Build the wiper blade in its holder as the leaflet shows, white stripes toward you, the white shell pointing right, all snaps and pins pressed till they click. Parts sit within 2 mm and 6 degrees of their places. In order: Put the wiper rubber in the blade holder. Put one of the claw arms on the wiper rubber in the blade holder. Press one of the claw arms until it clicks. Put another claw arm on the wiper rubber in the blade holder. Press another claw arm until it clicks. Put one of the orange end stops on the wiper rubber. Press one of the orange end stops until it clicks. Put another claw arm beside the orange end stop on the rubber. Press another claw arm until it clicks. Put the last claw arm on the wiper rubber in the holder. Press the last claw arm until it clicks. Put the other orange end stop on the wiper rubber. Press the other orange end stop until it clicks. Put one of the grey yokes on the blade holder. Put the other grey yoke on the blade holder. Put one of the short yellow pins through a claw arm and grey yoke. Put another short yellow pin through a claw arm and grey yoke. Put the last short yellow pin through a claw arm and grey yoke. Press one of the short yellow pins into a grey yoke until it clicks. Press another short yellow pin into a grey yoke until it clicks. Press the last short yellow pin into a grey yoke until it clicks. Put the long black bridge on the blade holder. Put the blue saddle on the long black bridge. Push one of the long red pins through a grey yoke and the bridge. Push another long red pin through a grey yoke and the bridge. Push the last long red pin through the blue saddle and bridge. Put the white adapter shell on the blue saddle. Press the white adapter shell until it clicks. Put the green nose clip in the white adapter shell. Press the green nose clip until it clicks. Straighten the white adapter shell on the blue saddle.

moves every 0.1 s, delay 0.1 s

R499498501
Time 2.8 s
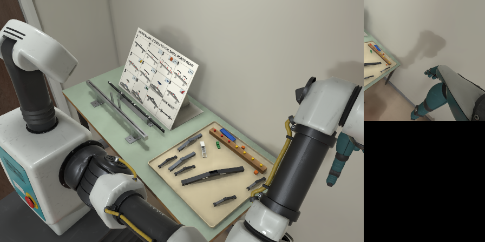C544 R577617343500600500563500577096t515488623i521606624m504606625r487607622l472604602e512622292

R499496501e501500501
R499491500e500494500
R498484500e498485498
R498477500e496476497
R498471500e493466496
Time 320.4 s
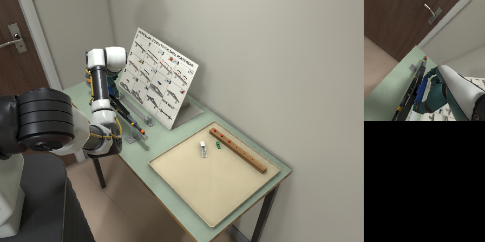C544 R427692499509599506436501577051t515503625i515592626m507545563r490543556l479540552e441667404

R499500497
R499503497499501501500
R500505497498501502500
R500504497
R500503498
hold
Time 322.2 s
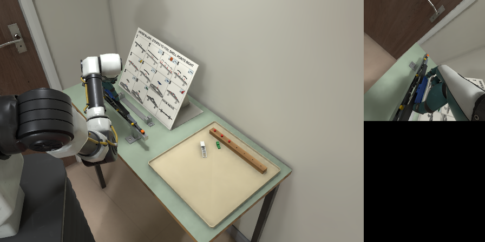C544 R427695498517598513437501577051t515503625i515592626m507545563r490543556l479540552e437671400

R497501497504500495500
R498502498503500496500
R499502498502500497500l500499501
R499502499
R499502499
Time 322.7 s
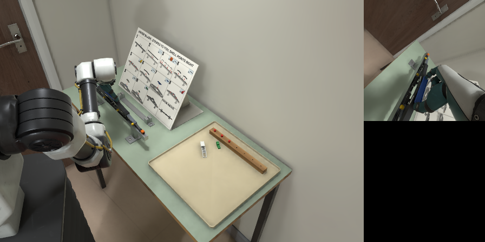C544 R427697498525595519437501577048t515505625i515590626m507545563r490543555l479540553e433673396

Rl500499501
hold
hold
Rt500506500i500494500
Rt500502500i500497500
Rt500499500i500501500
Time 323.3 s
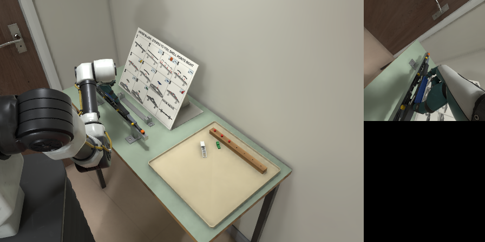C544 R427697498525595519437501577051t515503625i515592626m507545563r490543555l479538554e433673396

Rt500498500i500503500
Rt500497501i500503501
hold
Rt500497500i500501500m500499505r500499502l500500502
Rt500498499i500501499m500498507r500498506
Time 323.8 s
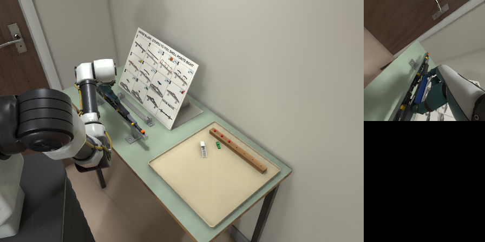C544 R427697498525595519437501577057t515499625i515596626m507545563r490543555l479538554e433673396

Rt500498499m500499507r500499504l500501504
Rt500498499m500500506r500499506
Ri500501500r500499505l500501503
Rr500499505l501500502
R499496499r500500502
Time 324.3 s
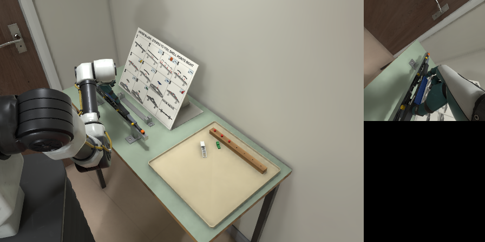C544 R427697498525595519437501577060t515496624i515598625m507543573r490540563l478539558e433673396

R500491498m500500501r500500501
R501485497
R509480494499503501500
R520477490497506502500
R537479483495511503500
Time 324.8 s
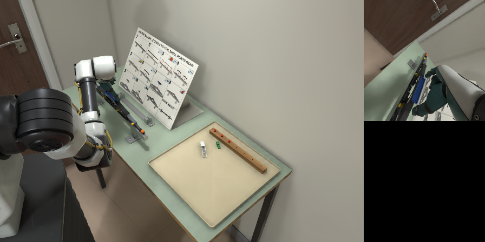C544 R428693497525595518438501578060t515496624i515598626m507543574r490540566l479539559e434673397

R551485477493514504500
R561492474493516505500
R565497474494517505500
R565501475495517505500
R563504477496516504500
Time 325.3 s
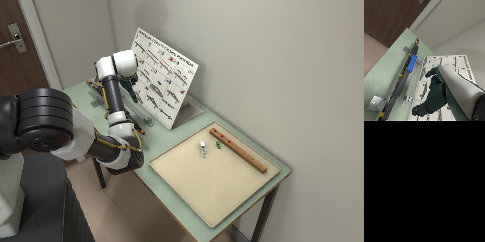C544 R453688486520598504457506590060t515496624i515598626m507543574r490540566l479539559e461670392

R562506479496516504500
R563508480497516504500
R564509481498516504500
R565511482499517503500
R566513483500517503500
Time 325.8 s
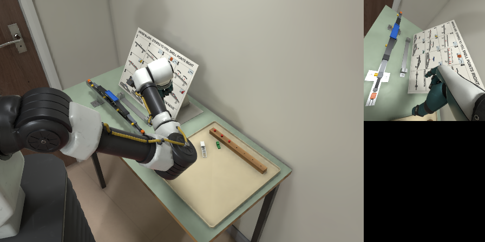C544 R483692476513599493482509598060t515495624i515598626m507543574r490540566l479539559e496652377

R567516484501517503500
R567517486502517503500
R568519487503518503500
R566522488504518503500
R562524489504518502500
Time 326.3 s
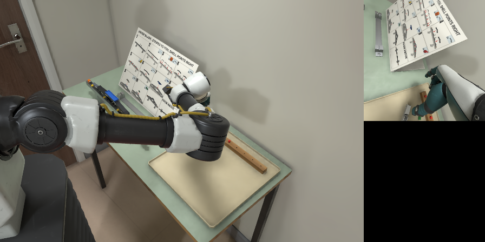C544 R516700468505600492510507599060t515495624i515598626m507543574r490540566l479539559e512626370

R550525491505516502500
R538524494505514501500
R523519496504510500500
R511513498502506500500
R502506499
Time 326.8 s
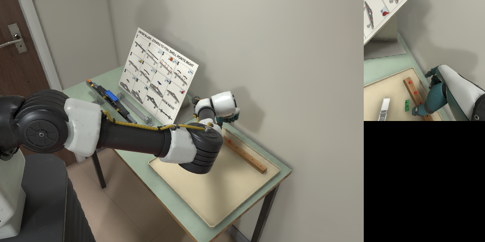C544 R540712465499600499535501594060t515495624i515598626m507543574r490540566l479539559e507637369

hold
hold
hold
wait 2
R498498500
R497498500
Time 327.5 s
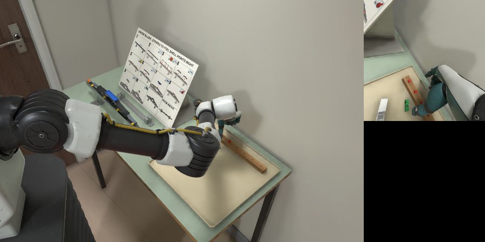C544 R541714465500600500537500593060t515495624i515598626m507543574r490540566l479539559e506640370

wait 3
Ri500501500
Rt500498500i500503499
Rt500495500i500505499
Rt500494499i500506499
Rt500495499i500504499
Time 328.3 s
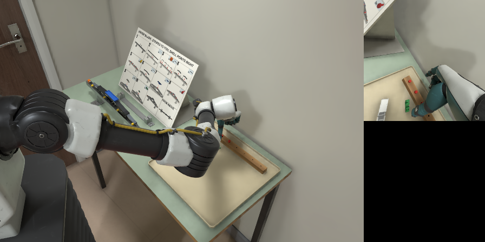C544 R540714465500600500537500593066t515492624i515603625m507543574r490540566l479539559e506640370

hold
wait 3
R499500499t500511501i500488501
R499503499
R499507499t500513500i500487498
R499510500501501499500t500510496i500487488
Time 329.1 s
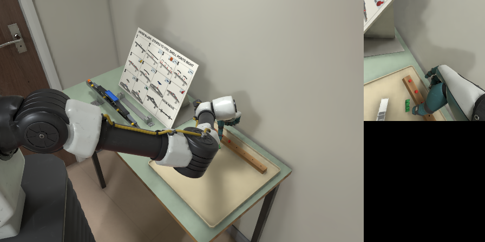C544 R541715465500600500537500593057t515497624i515595625m507543574r490540566l479539559e505641370

R499513499t500512489i501486483
R499514499t501512483i502490486
R499514499t501509487i502491494
R498514500t501512493i501490499
R499512499t501510498i501489500
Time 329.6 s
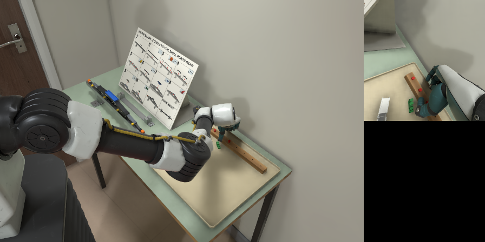C544 R541723465500600501538499593027t516516608i517573608m507543574r490540566l479539559e501647372

R498508500t501511499i500495500
Ri501496500
R498499499i500499500
Rt499499498i501492497m500500499r500500499l500500499
Rt500498500i500499500m499500500r500500501l500500501
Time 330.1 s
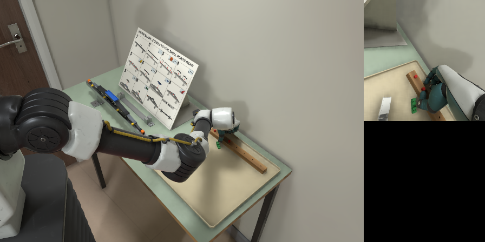C544 R541726465500600501538499593010t517529606i518564608m507543574r490540566l479539559e498650374

Rt501503499i501496499r499500500l500500499
Rt501503501i500497502r500500501l500500501
R499499499499500500500t500504501i500496501
Rt500504501i500496501
Rt500504500i501495500
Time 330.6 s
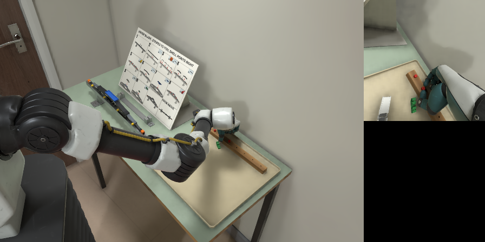C544 R541726465500600500538500593004t518532607i518558608m506543574r490540566l479539560e498650374

Rt500504500i501495500
Rt500502499i501494499
Rt500501498i500498498r500500499l500500499
R498498499t500503497i500496497m501500497r500500497l501500497
Rt501504497
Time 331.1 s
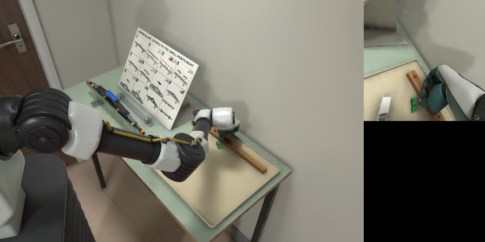C544 R541726465500600500538500593000t517534606i519554608m506543574r490540566l479539559e498650374

Ri501497498r500500498l502499500
Rt501503499l501499499
hold
Rl501499500
Rl501499500
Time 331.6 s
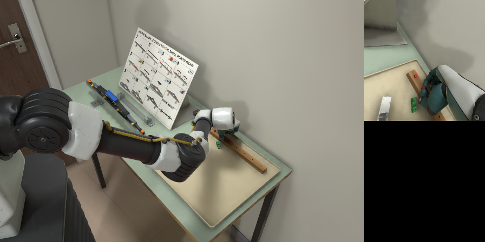C544 R541726465500600500538500593000t518535606i519554608m507543571r491540563l480538557e498650374

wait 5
R498496499
R498494499
R498489499
R498483499500499500500
R497477499499498498500
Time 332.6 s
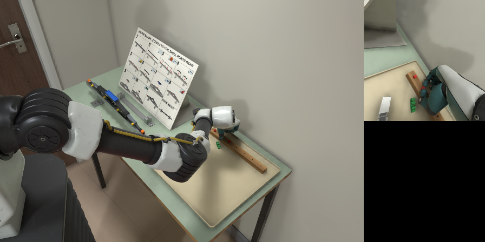C544 R541724465500600500538500593000t518535606i519554608m507543571r491540563l480537557e499649373

R495473500497495496500
R487470500493488491500
R480469500489482486500
R473471500486477482500
R471474500485476481500
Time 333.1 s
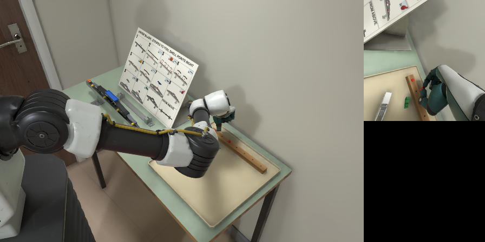C544 R536711465515598491521506598000t518535606i519554608m507543571r491540563l480537557e506640370

R470476500485474480500
R472478501485474479500
R475481501486474479500
R478484501486475479500
R482486501487475479500
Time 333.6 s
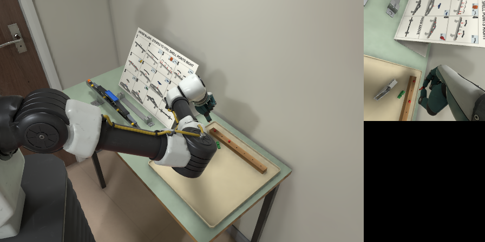C544 R525701465553583483484529594000t518535606i519554608m507543571r491540563l480537557e504642371

R485488501488477480500
R489491501490483484500
R492494500493489490500
R496497500497494495500
hold
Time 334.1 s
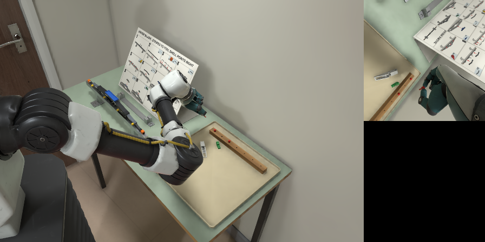C544 R520696466577564491468550581000t518535606i519554608m507543571r491540563l480537557e496652373

hold
hold
hold
B501501501
B505507510
B513518526
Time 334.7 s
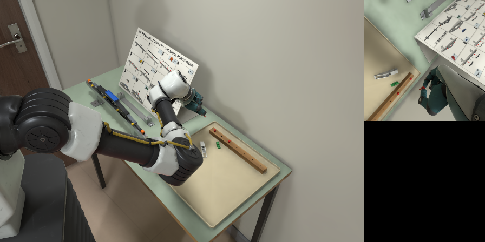C544 R520696466577563492468550580000t518535606i519554608m507543571r491540563l480537557e496653373

R496498501499500499500 B521531544
B527540557
B530545563
R497498501 B530545562
B527540555
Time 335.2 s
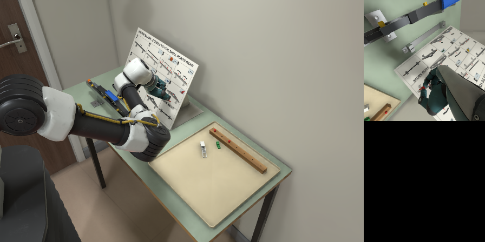C544 R480696492578563504455551574000t518535606i519554608m507543571r491540563l480537557e470654397

B520529541
B510515523
hold
hold
hold
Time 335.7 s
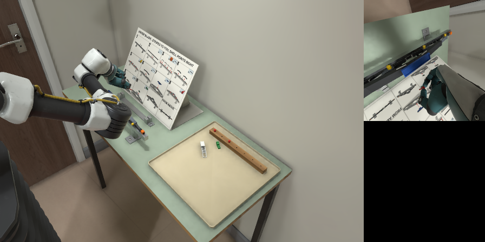C544 R445696508577562514447551568000t518535606i519554608m507543571r491540563l480537557e450652411

hold
hold
hold
hold
R501499499
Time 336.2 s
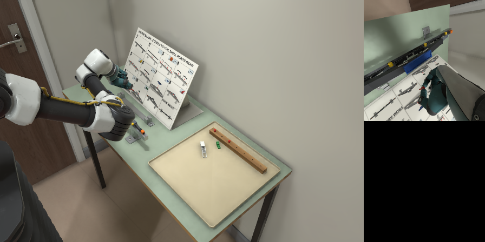C544 R447696507577563514446551568000t518535606i519554608m507543571r491540563l480537557e449653412

hold
hold
R498498499
R495496499499498498500
R490494499498495495500
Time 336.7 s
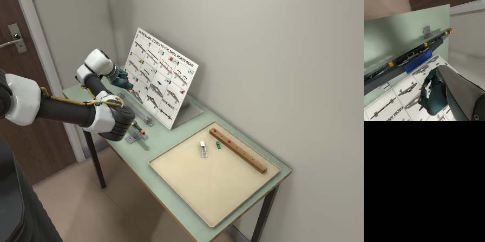C544 R447696507577563514446551568000t518535606i519554608m507543571r491540563l480537557e449653411

R479489499498491490500
R468485499497487486500
R458485499496485483500
R452487499495483481500
R449494498495483480500
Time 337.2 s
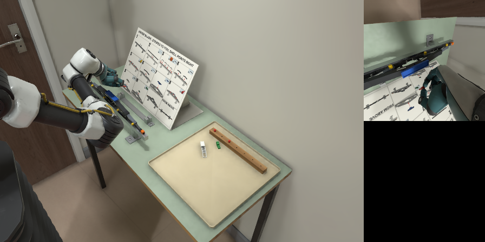C544 R436691507583550524446563556000t518535606i519554608m507543571r491540563l480537557e437663412

R450500499494483479500
R451508499493483477500
R454514500492483476500
R459523501491483475500
R466527504491484475500
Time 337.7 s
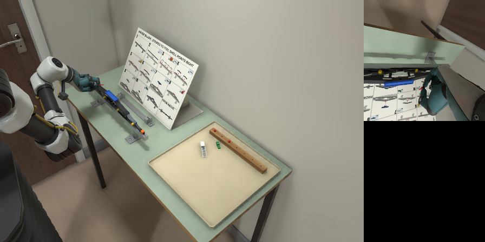C544 R413692508586523545460585534000t518535606i519554608m507543571r491540563l480537557e403676410

R477529507491485477500
R488526509492487480500
R498518508494491486500
R502509506497495493500
hold
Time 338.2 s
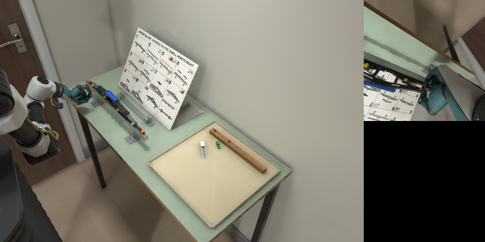C544 R402704513578501562487598514000t518535606i519554608m507543571r491540563l480537557e390677409

R501499500500499500500
hold
R500498499
hold
hold
hold
